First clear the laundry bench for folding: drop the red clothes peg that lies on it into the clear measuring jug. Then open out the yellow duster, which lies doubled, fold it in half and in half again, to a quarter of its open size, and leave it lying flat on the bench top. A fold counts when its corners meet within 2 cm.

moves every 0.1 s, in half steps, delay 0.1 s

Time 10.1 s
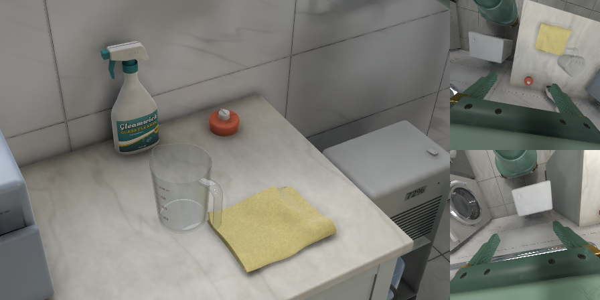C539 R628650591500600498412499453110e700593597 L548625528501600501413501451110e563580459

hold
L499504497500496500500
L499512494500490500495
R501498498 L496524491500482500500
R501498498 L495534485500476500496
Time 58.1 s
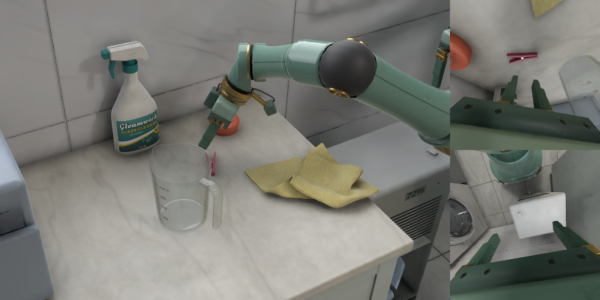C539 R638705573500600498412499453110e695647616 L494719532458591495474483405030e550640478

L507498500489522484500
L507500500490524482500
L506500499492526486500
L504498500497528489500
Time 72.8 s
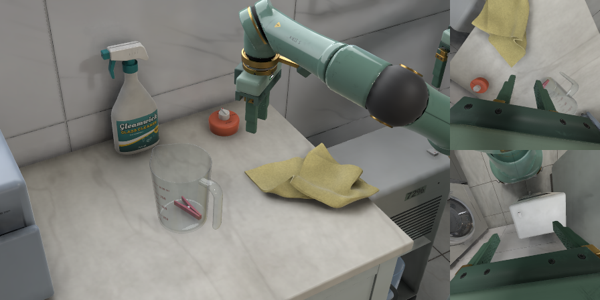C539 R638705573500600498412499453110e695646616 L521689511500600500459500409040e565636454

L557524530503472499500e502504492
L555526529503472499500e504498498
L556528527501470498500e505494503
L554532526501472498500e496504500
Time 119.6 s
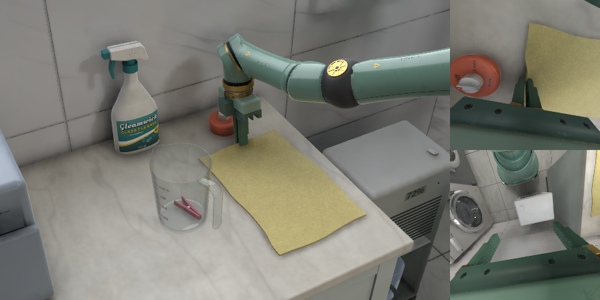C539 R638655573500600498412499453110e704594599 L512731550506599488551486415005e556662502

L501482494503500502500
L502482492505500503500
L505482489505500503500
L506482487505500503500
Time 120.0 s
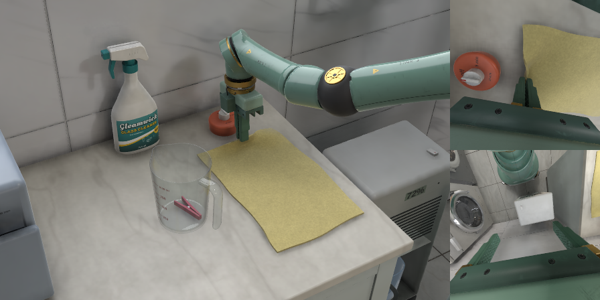C539 R638655573500600498412499453110e704594599 L512727549504600491552491415003e553662493

L506488490505500503500
L505490491
hold
L501498498501500498500
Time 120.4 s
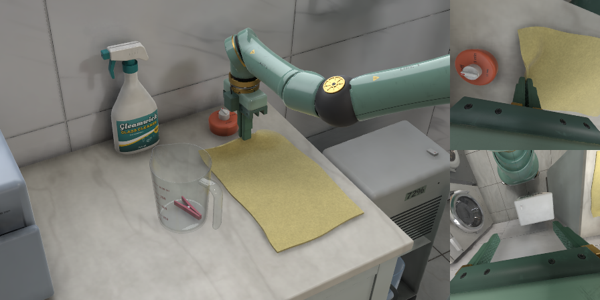C539 R638655573500600498412499453110e704594599 L513724547502600494552494415003e552662488

hold
hold
L503494495502500501500
L507490488
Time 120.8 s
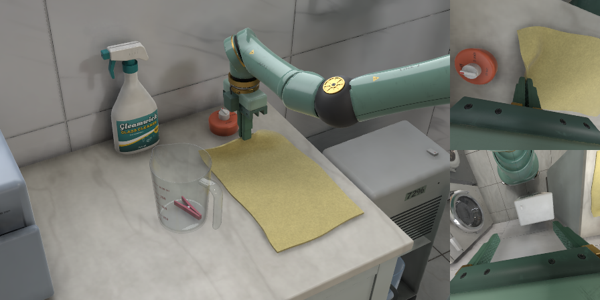C539 R638655573500600498412499453110e704594599 L514724547503600495552494415003e552662487

L511486479503500502500
L514482473505500503500
L516480470505500503500
L518480471506500501500
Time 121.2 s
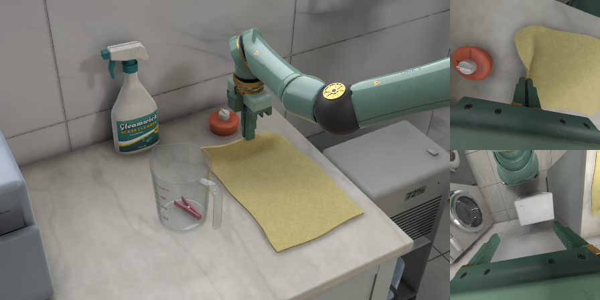C539 R638655573500600498412499453110e704594599 L516721542500600498552498414003e550660476

L518482471506500501500
L519486469504500500500
L517488468503500502500
L516490470505500503500
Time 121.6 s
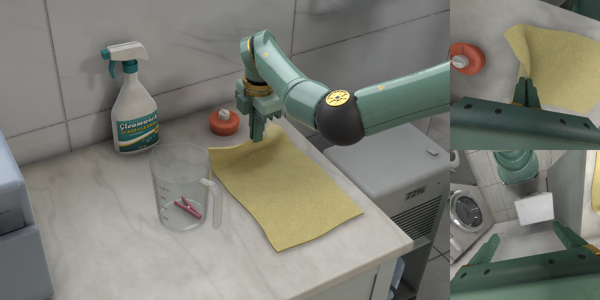C539 R638655573500600498412499453110e704594599 L520718536499600501552502414003e550655465

L516494470506500501500
L516496470506500501500
L515498472505500503500
L516498470505500503500
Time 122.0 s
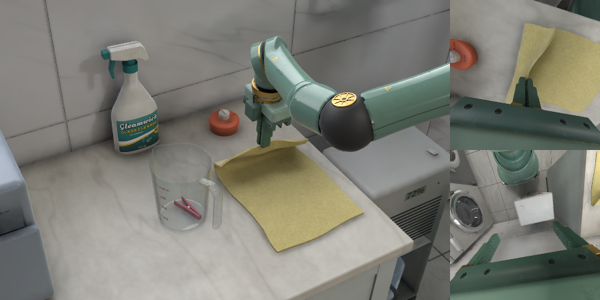C539 R638655573500600498412499453110e704594599 L523716529496600506552507415003e550649456

L518500471506500501500
L517502468506500501500
L517504468506500501500
L517504468505500503500
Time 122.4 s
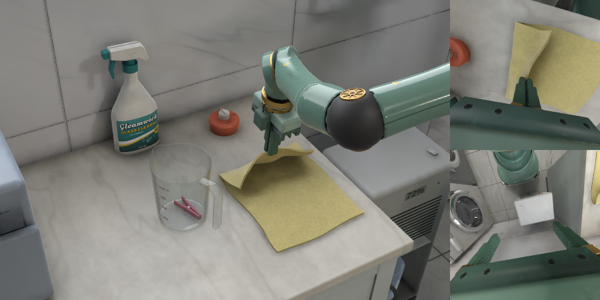C539 R638655573500600498412499453110e704594599 L527717523494599510551512415003e551641448

L517504468505500503500
L517504468506502501500
L517506468506502501500
L519506469505500503500
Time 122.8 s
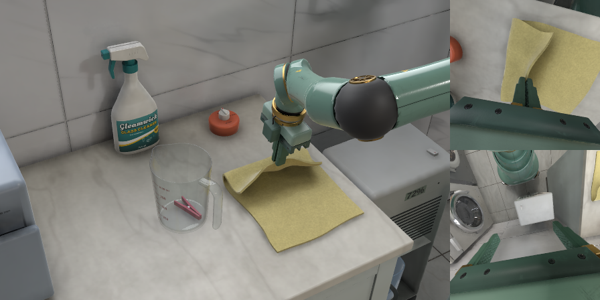C539 R638655573500600498412499453110e704594599 L531718516492599514550516415003e552631443

L519506469505500503500
L516506470508500502500
L517506468506500501500
L516506470505500503500
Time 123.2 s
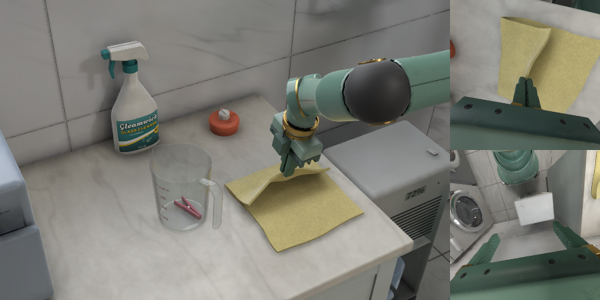C539 R638655573500600498412499453110e704594599 L535719509490598519550521416003e554622440

L516506470505500503500
L519508469503500502500
L519510469503502502500
L516510470505502503500
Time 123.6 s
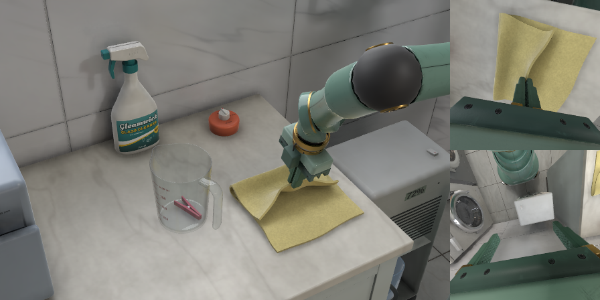C539 R638655573500600498412499453110e704594599 L539721502487597522549525417003e556617439

L516512470505500503500
L516512470505500503500
L516512470
L514512473503500502500
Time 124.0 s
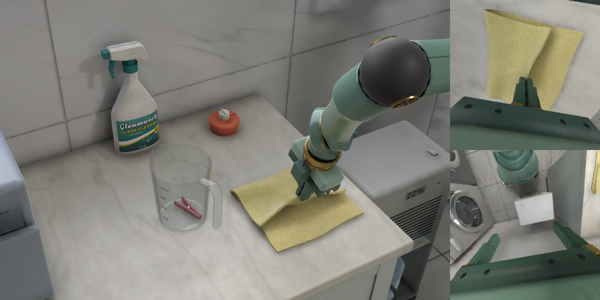C539 R638655573500600498412499453110e704594599 L542724496486596525548529417003e557614437

L511510479505500503500
L509506485
L506504490
hold
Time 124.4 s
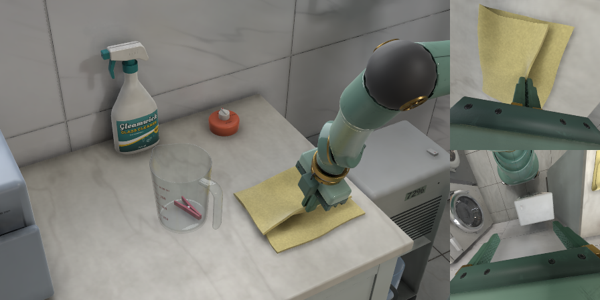C539 R638655573500600498412499453110e704594599 L545726491484595528548532418003e559615435

hold
hold
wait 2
L502500497502500501500
L504500493
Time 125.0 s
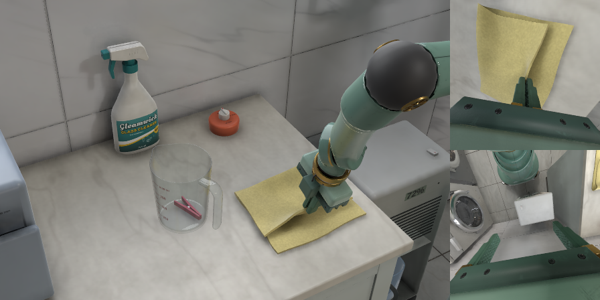C539 R638655573500600498412499453110e704594599 L545726491484595527548532418003e559615435

L506500490503500502500
L510502487505500503500
L511504486505500503500
L509504485505502503500
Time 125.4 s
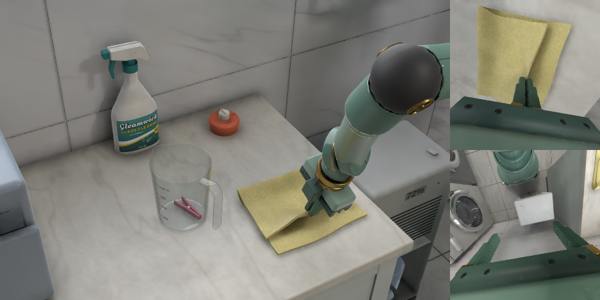C539 R638655573500600498412499453110e704594599 L546726489482594530547535419003e560615432

L509504485505500503500e515508476
L511504486505500503500e517510473
L511504486505500503500e516512477
L511504486504500500500e516510477
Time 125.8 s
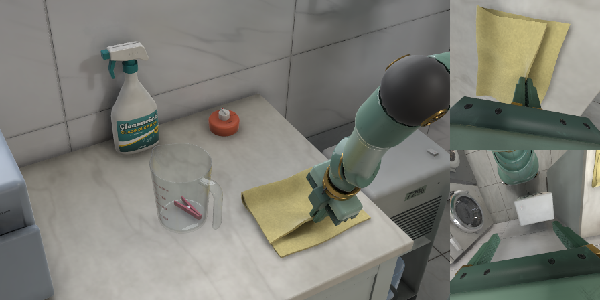C539 R638655573500600498412499453110e704594599 L548727486481592533546539420003e563617428

L509504489503502502500
L505502491
L503502495502500501490
hold
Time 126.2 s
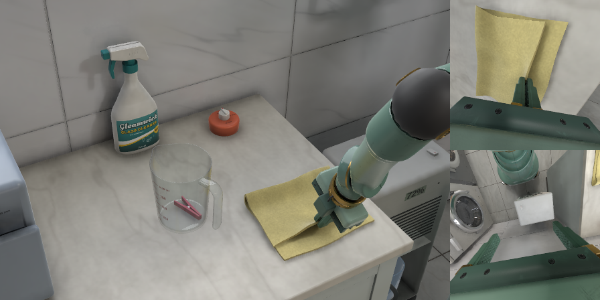C539 R638655573500600498412499453110e704594599 L550728483479591536545541421004e566619424

hold
hold
hold
hold
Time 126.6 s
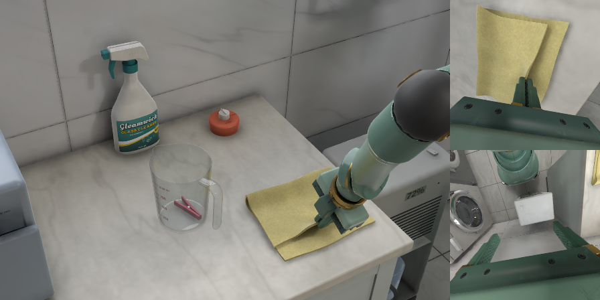C539 R638655573500600498412499453110e704594599 L550728483479591537545542421003e566619424

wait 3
L501494498
L501488498
L503482499e509486494
L503478499e512486491
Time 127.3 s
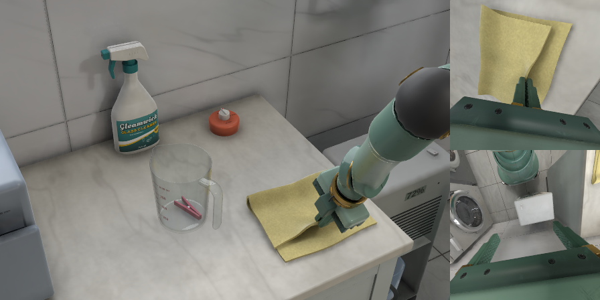C539 R638655573500600498412499453110e704594599 L550726483479591536545542421003e567617423

L501478498e512484491
L503478499e512484491
L505480496e515486491
L506482494e516488489
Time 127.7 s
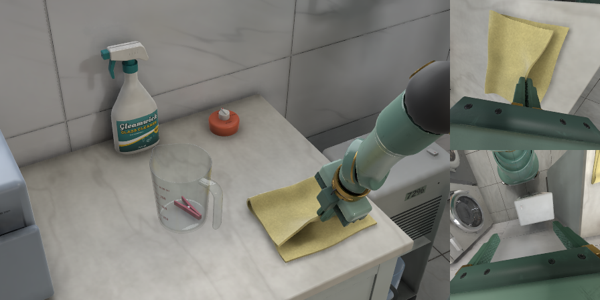C539 R638655573500600498412499453110e704594599 L551722483479591536545541421003e569614422

L508484491502500501500
L510486487
L510490487503500499500
L511494490503500499500
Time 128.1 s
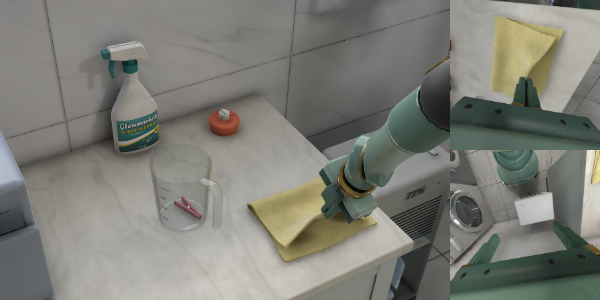C539 R638655573500600498412499453110e704594599 L553719481479591537545542421003e574611419

L506496494502500501500
L501498498
hold
hold
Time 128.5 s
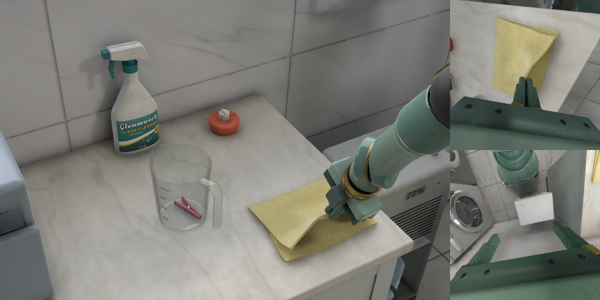C539 R638655573500600498412499453110e704594599 L554718479479590538545543422003e575610418

hold
hold
L502502497502500501500
L503504495505500503500
L501508494507500504500
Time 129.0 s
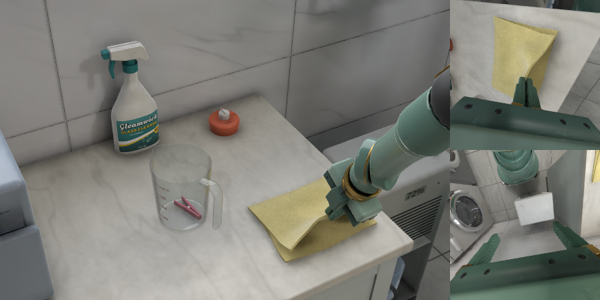C539 R638655573500600498412499453110e704594599 L554719479478589539544545422003e576612417

L502512492509500505500
L505512491509500505500
L506512494509500505500
L504512493509500505500
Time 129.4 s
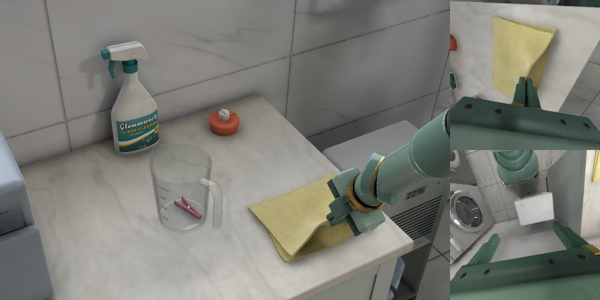C539 R638655573500600498412499453110e704594599 L555721477475586544543551425003e582618411

L504514493510500504500
L506512494510500504500
L506512494509500505500
L504514493509500505500
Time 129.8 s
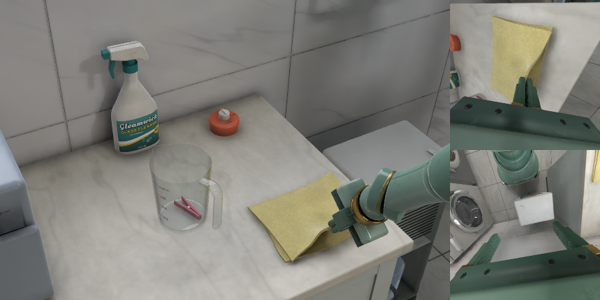C539 R638655573500600498412499453110e704594599 L556724476472582550541557429003e588624406

L503514495509500505500
L502512497508500502500
L504508498506500501500
hold
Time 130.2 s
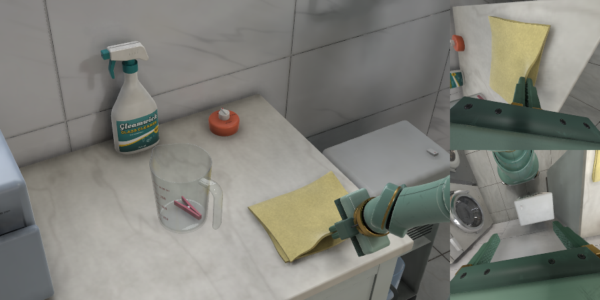C539 R638655573500600498412499453110e704594599 L556727475470578554539562432003e593630404

hold
hold
L500500500500500500514
L500500500500500500507
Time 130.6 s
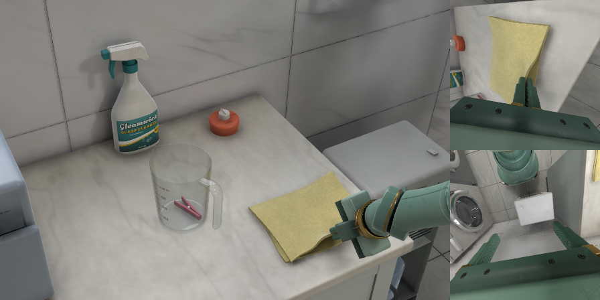C539 R638655573500600498412499453110e704594599 L557727475470578554539562432015e594630404

hold
hold
L501496498500500500510
L503488495
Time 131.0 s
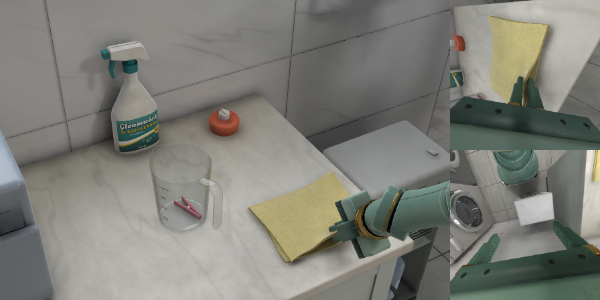C539 R638655573500600498412499453110e704594599 L557727475470578554539562432020e594630404

L506478490500500500506
L510466483
L512454477494502499504
L513446475483504497500
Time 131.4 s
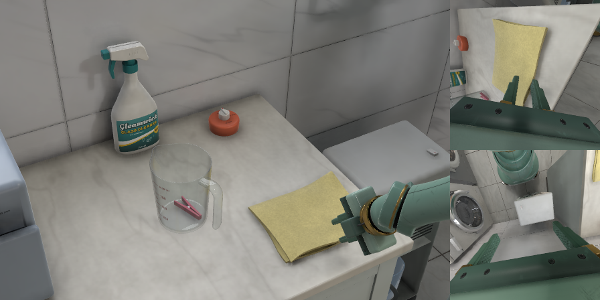C539 R638655573500600498412499453110e704594599 L558720471470580553539561431030e596620404

L510456483482506496500
L506480494
hold
hold
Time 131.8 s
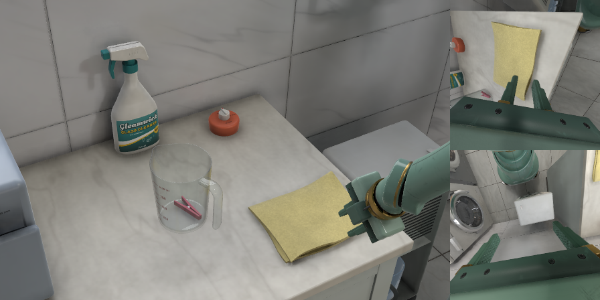C539 R638655573500600498412499453110e704594599 L560714469474584547539554425030e593610407

hold
L496500507496504500505
L491502515488510500500
L487506525483518501500
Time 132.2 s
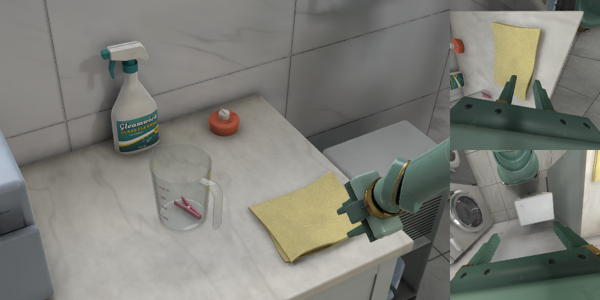C539 R638655573500600498412499453110e704594599 L559715471475586545536551422035e588608410

L484508530479522504504
L486508531477524502500
L487508529477524502503
L488508528477524502500e432482576
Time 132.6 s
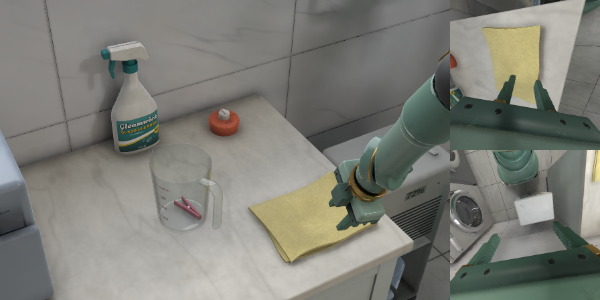C539 R638655573500600498412500453110e704594599 L556717477481592534520537409042e572605423

L486506527477524502504e440484578
L487506525477524502500e454490568
L490504524477526502505
L493502526479528504500
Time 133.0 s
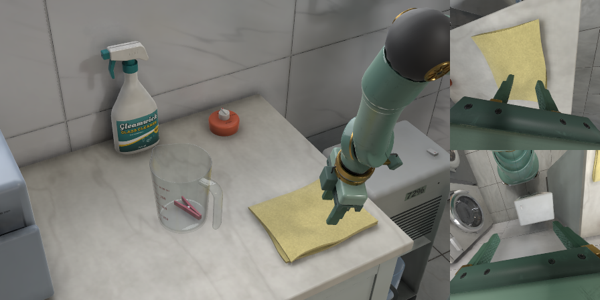C539 R638655573500600498412500453110e704594599 L554719483485597520502521402051e561602438

L495502527482528506504
L498502529484528507500
L502500532482528506505
L507500530483528504500
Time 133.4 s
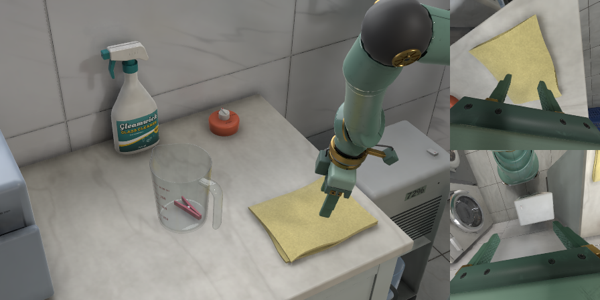C539 R638655573500600498412500453110e704594599 L554720489484598510480507402060e556604447

L512500531483530504505
L513500529483528504500
L515502526483528504505
L519502523482528506500e483534513
